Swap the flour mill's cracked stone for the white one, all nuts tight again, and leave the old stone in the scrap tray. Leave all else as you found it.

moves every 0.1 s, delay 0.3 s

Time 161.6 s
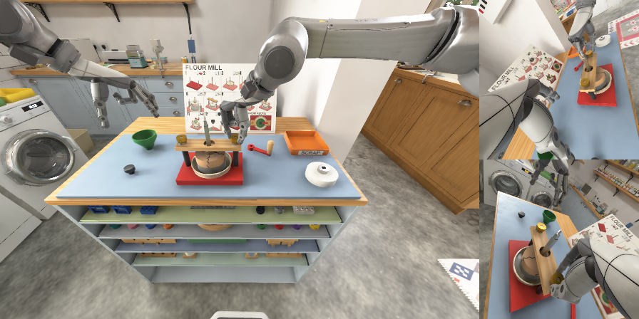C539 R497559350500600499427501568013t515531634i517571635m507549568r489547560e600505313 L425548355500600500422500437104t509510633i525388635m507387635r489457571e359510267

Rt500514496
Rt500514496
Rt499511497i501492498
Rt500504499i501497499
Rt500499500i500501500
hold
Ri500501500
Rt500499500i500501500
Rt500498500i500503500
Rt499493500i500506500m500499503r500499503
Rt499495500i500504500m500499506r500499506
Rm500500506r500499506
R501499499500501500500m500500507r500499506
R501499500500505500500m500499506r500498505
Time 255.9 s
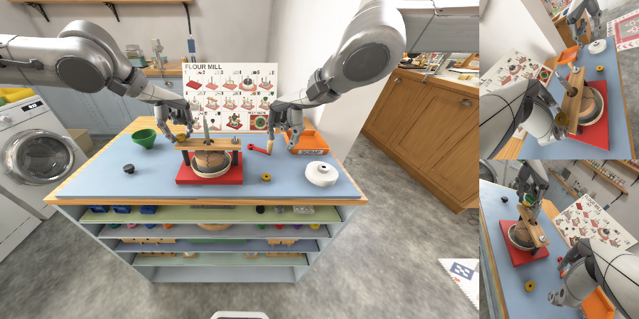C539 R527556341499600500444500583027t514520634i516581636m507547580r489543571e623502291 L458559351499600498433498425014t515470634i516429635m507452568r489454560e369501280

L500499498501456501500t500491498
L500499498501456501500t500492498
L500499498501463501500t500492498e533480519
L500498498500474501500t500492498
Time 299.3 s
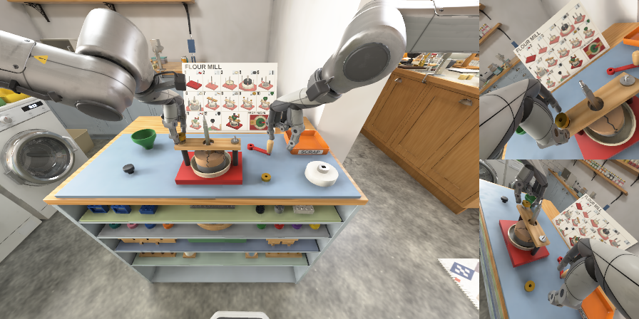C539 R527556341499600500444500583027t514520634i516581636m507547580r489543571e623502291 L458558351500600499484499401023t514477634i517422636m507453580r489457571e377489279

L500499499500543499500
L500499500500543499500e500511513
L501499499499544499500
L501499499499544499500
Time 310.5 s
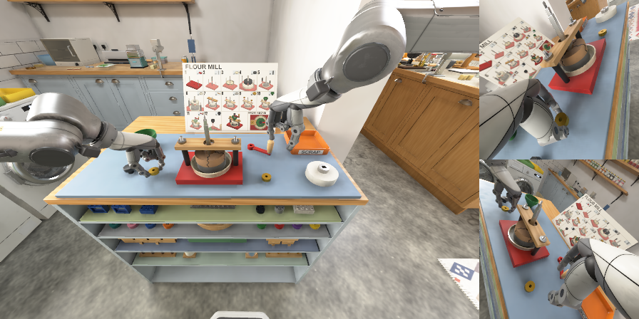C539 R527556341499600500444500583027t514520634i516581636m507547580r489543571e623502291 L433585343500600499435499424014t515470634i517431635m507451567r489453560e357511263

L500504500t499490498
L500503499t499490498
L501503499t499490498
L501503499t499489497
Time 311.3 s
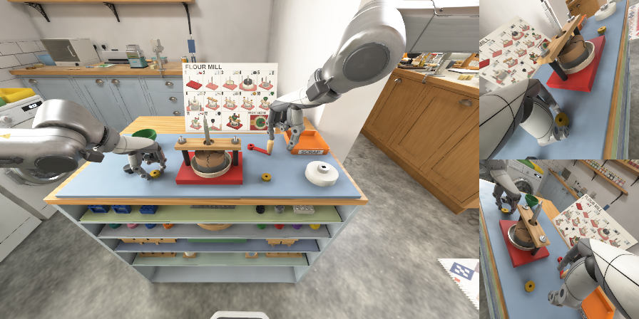C539 R527556341499600500444500583027t514520634i516581636m507547580r489543571e623502291 L433588343500600499435499424014t515470634i516431635m507451567r489453560e357512264

Lt500489497
Lt499489497
Lt499491498i501509498
Lt500496499i501504499
Lt500501500i499500500
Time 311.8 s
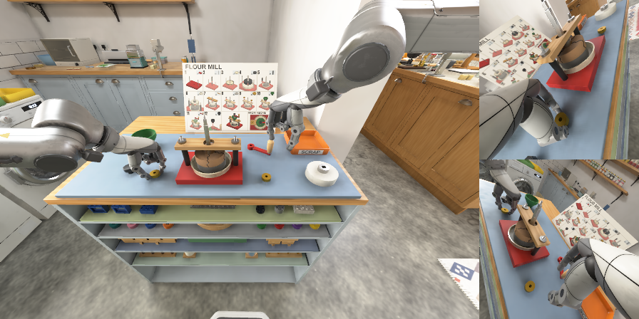C539 R527556341499600500444500583027t514520634i516581636m507547580r489543571e623502291 L433588343500600499435499424013t515470634i517431635m507451567r489453560e357512263

Li500499500
hold
Lt500501500i500499500
Lt500502500i500498500
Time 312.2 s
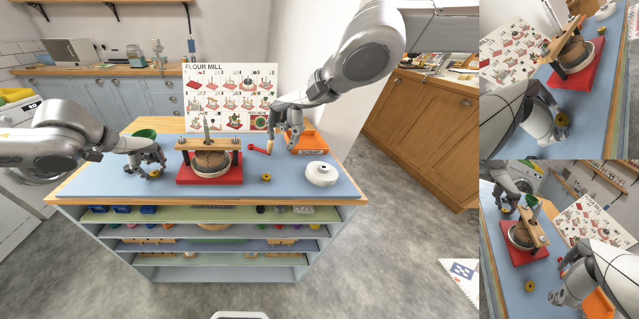C539 R527556341499600500444500583027t514520634i516581636m507547580r489543571e623502291 L433588343500600499435499424016t515472634i516430635m507451567r489453560e357512263

Lt499506500i500492500m500501502r500501502
Lt499508500i500488500m500501506r500502505
Lt499505500i500492500m500501506r500503507
Lm499500507r500502507
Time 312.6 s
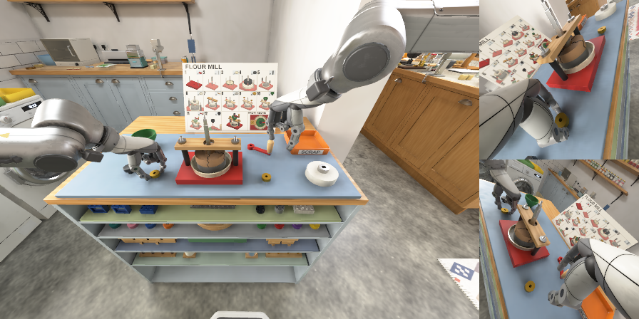C539 R527556341499600500444500583027t514520634i516581636m507547580r489543571e623502291 L433588343500600499435499424020t514475634i517427635m507451568r489454561e357512263

Lm499500506r500501505
L501499498m500500505r500500503
Lm500500503r500500502
hold
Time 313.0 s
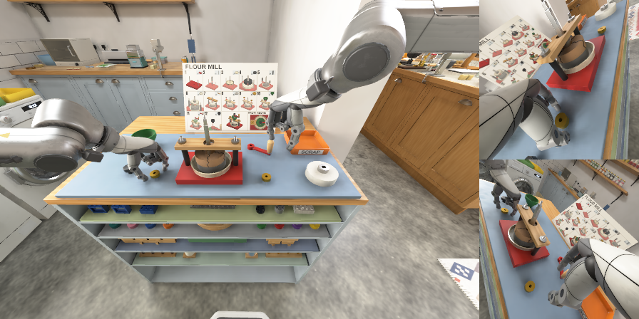C539 R527556341499600500444500583027t514520634i516581636m507547580r489543571e623502291 L433588343500600499435499424028t514480634i516418635m507453577r489457569e357512263

Lm500500501
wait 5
L501500499
hold
hold
L500496499
L500491499
L501482499501499500500
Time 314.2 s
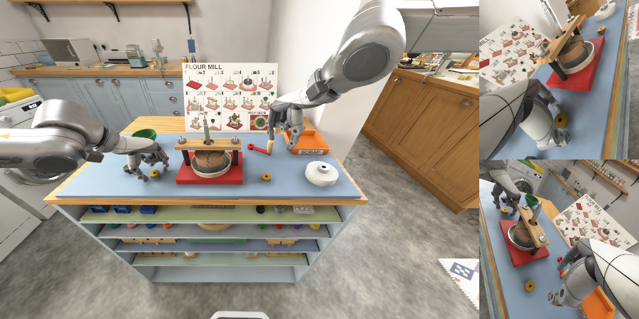C539 R527556341499600500444500583027t514520634i516581636m507547580r489543571e623502291 L433588343500600499435499424028t514480634i516419635m507453580r489457571e357512263

L501474499501498500500
L503467500500496500500
L505462503500493500500
L509461504500491500500
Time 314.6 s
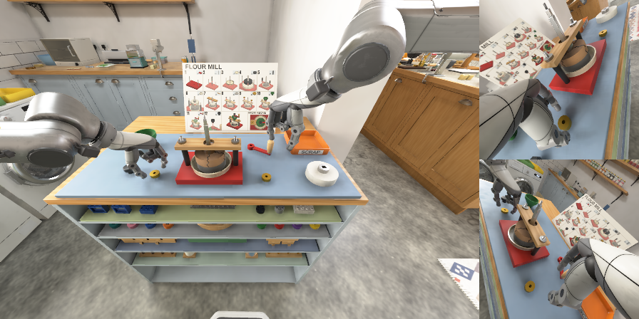C539 R527556341499600500444500583027t514520634i516581636m507547580r489543571e623502291 L433582343500600500436500423028t514480634i517418635m507453580r489457571e356512261

L511463504500489501500
L511464505500488501500e512481508
L511464507500488500500
L511466507500489500500
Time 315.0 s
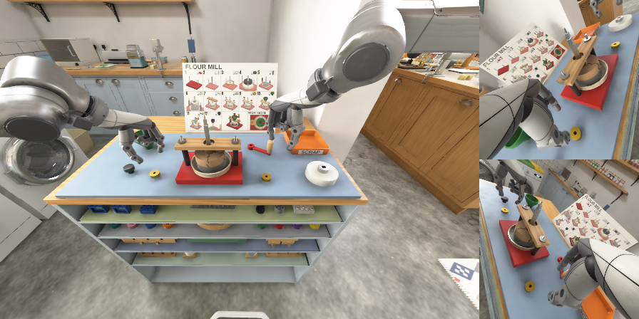C539 R527556341499600500444500583027t514520634i516581636m507547580r489543571e623502291 L436567344500600500446500416028t514480634i517418635m507453580r489457571e358507261

L510470505500490500500
L507478503500493501500
L503486500500496500500
L501494499500498500500
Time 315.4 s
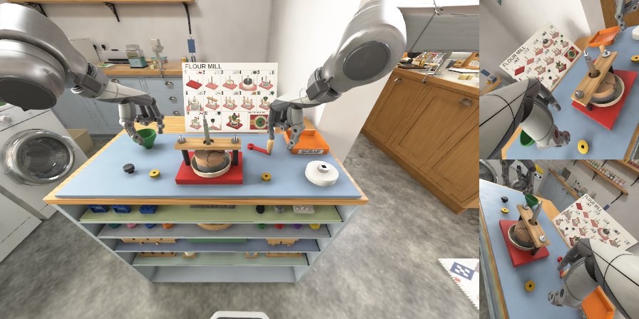C539 R527556341499600500444500583027t514520634i516581636m507547580r489543571e623502291 L440553348501600500460500408028t514480634i517418635m507453580r489457571e363500264

hold
hold
L501499499
hold
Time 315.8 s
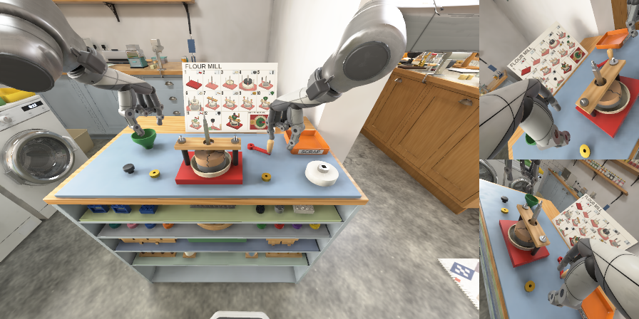C539 R527556341499600500444500583027t514520634i516581636m507547580r489543571e623502291 L441549348500600499464500407028t514480634i517418635m507453580r489457571e364498265

Lt499503501i500495501m500500505
L500499499t498512502i503485502m499496523
Lt496522501i505479501m498473546
Lt496525498i506477498m499446547
Lt497518497i506484498m501442529
Lm502464507
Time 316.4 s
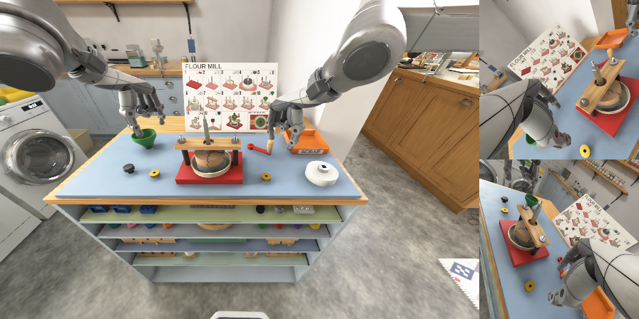C539 R527556341499600500444500583027t514520634i516581636m507547580r489543571e623502291 L441549348500600499464500407051t511492636i519404637m505448607r489457571e364498265

Lm501483500
hold
hold
L503499499500499499500t501495501i500505501m500506500
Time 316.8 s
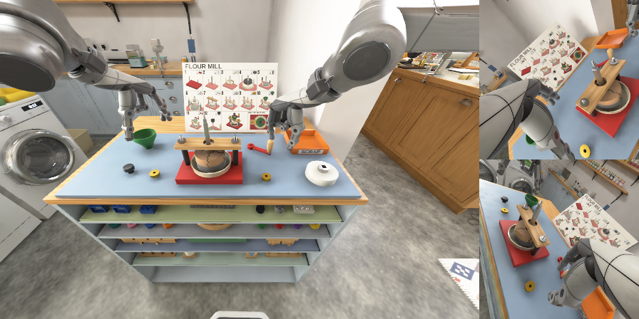C539 R527556341499600500444500583027t514520634i516581636m507547580r489543571e623502291 L441549348500600499464500407104t509510633i525388635m506391635r489457571e364498265

L506499500500497498500t501491501i500508501m500510500
L511500501499495497500t502489501i501510500m500512500
L515500502499493495500t502489500i501510500m500511500
L520499503499491494500t501496500i500508500m500505500
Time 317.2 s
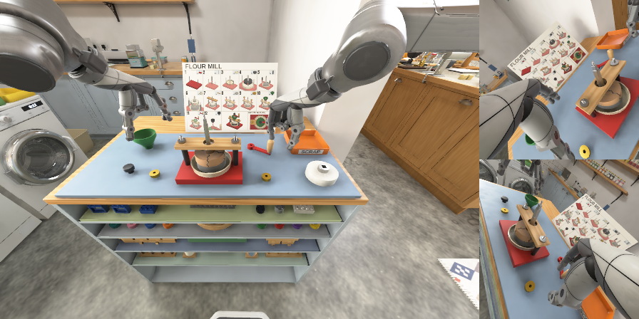C539 R527556341499600500444500583027t514520634i516581636m507547580r489543571e623502291 L442549348502600499465500406096t509505634i525393636m506393635r489457571e364498265

L522499503499489493500t500497500i500503500m500504500e512488513
L523500503499489492500i500499500m500501500
L524500503499489492500t500494500i499500500m500503500r500500499
L527504503498489492500t500499500i500502500m501501500r500500501
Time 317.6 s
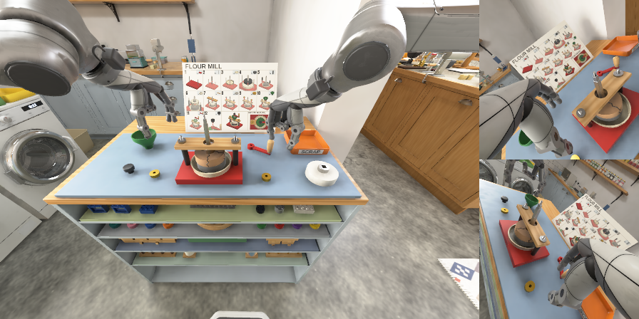C539 R527556341499600500444500583027t514520634i516581636m507547580r489543571e623502291 L450550350510600498477500403077t511496634i526404636m506403635r489457571e368495270

L531507502499490492500i500501500m500502500r500500501
L530510500500492494500t500495500i500503500m500503500r500500499
L527511498500494495500t500500499i500501500m500499500r500500499e517493518
L520509498t500497500m500501500
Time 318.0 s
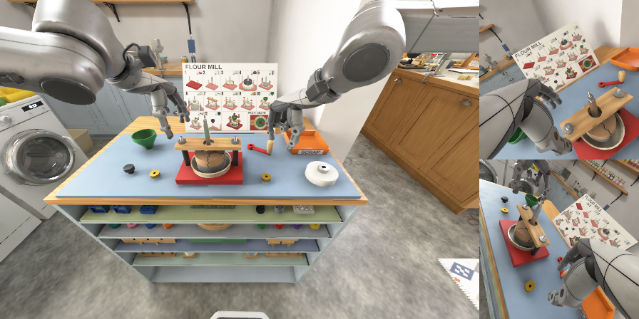C539 R527556341499600500444500583027t514520634i516581636m507547580r489543571e623502291 L461552351521598498493500400073t511494634i525404636m507405635r489457572e374491277

L513505497500498498500t500503500m500498500r500500501
hold
hold
L500499499
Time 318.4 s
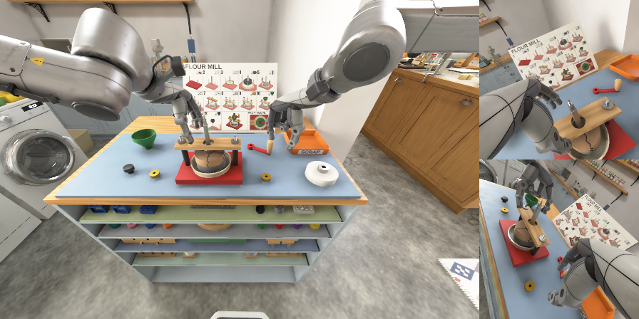C539 R527556341499600500444500583027t514520634i516581636m507547580r489543571e623502291 L470555351526597499499500400070t512492634i525405636m507406635r489457571e379489282

hold
Lt500499500m500502500
L500501499t500500499i500499500m500501500
L500504499t500495500i500501500m500502500r500500499
L502509499t500499500i500500499r499500500
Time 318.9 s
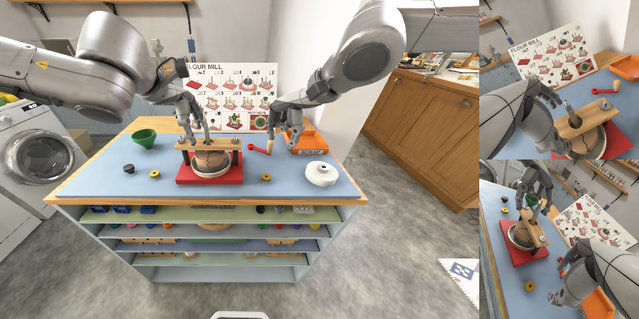C539 R527556341499600500444500583027t514520634i516581636m507547580r489543571e623502291 L471555351526597499499500400072t511493634i525405636m507405635r489457571e379489282

L503513499t500499500i500499500m500501500r500500501
L504516499t500495500i500501500m500503500r500500499
L504515498t500499500i500502500m500501500r501500500
L503511498t500497500m500501500
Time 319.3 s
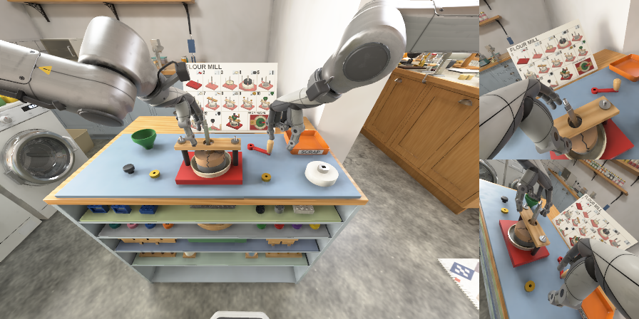C539 R527556341499600500444500583027t514520634i516581636m507547580r489543571e623502291 L471558351526597499499500400069t512491634i525406635m507407635r489457571e380490284

L501506498t500502500i500502500r500500501
L500503499
L500501499
hold
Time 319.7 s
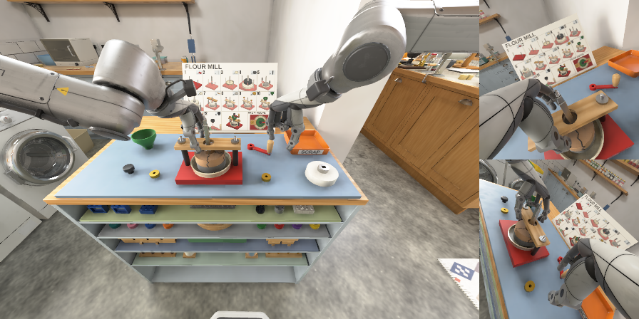C539 R527556341499600500444500583027t514520634i516581636m507547580r489543571e623502291 L473564351526597499499500400065t512488634i525407635m507408635r490457571e380492287

hold
Lt501497500i500503500m500504500
Lt501495500i500505500m500505500
Lm500505500
Lt501496500i500505500m500505500
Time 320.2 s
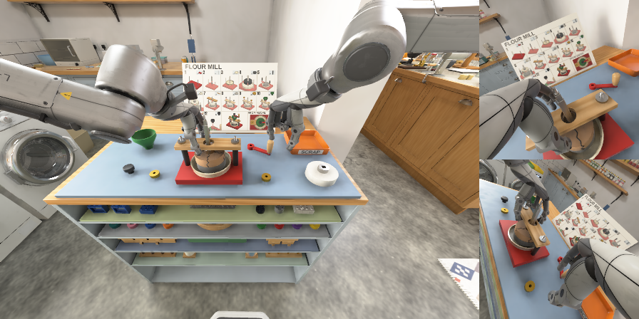C539 R527556341499600500444500583027t514520634i516581636m507547580r489543571e623502291 L473564351526597499499500400066t512490634i525408635m507408635r489457572e380492288

Lt501496500i500505500m500505500
Lt501496500i500505500m500505500
Lt501496500i500505500m500505500
Lt501496500i500505500m500505500
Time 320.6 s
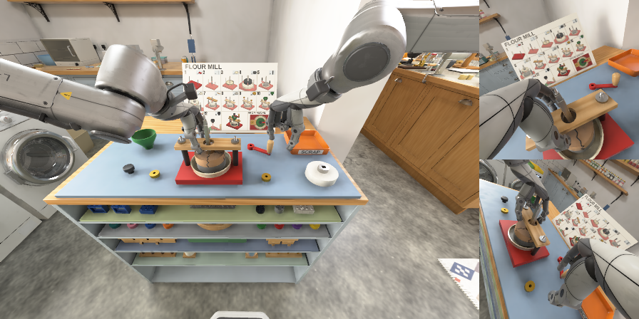C539 R527556341499600500444500583027t514520634i516581636m507547580r489543571e623502291 L473564351526597499499500400054t513484634i525414635m506415636r489457572e380492288

Lt500501500i500505500m500501500
Lt500497500i500501500m500502499
Lt501490499i500504499m500505498r500500497
Lt501483497i499506498m500508497
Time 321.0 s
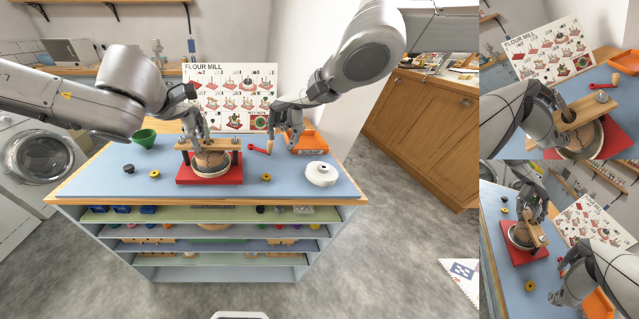C539 R527556341499600500444500583027t514520634i516581636m507547580r489543571e623502291 L473564351526597499499500400046t513482634i525420636m507419636r489457572e380492288

Lt501482497i499508499m500508498r500500497
Lt501482497i499509499m500509498r500500497
Lt501483497r500500497
Lt501483497r500500497
Lt501483497r500499497
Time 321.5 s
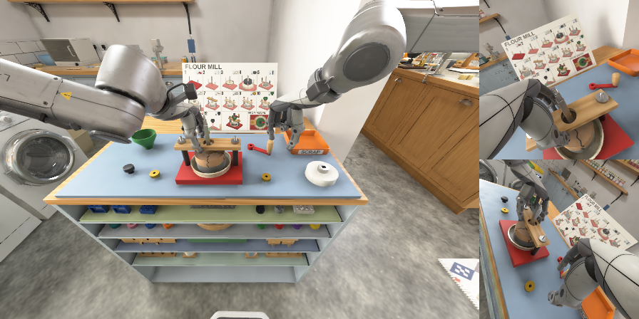C539 R527556341499600500444500583027t514520634i516581636m507547580r489543571e623502291 L473564351526597499499500400043t514480634i525420635m507420635r489457568e380492288

Lt501483497r500499497
L500498499t501483497r500499497
L500496498t501483497r500499497
L500494498t501483497
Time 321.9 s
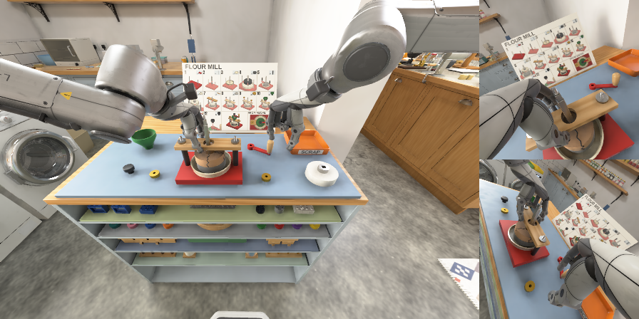C539 R527556341499600500444500583027t514520634i516581636m507547580r489543571e623502291 L473564351526597499499500400043t514480634i525421636m507421635r489456564e380492288

L500494498t501483497r500499499
L500493498t501483497r500498499
L500492498t501483497
L500492498t501483497
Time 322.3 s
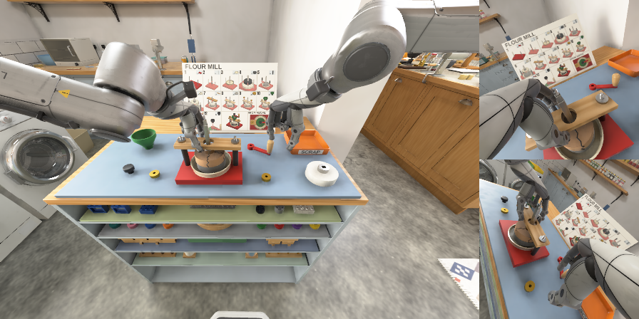C539 R527556341499600500444500583027t514520634i516581636m507547580r489543571e623502291 L473563350526597499499499400043t514480634i525420636m507420635r489455561e380492287

L500492498t501483497
L500492499t501483497
L500493499t501483497
L500493499t501483497
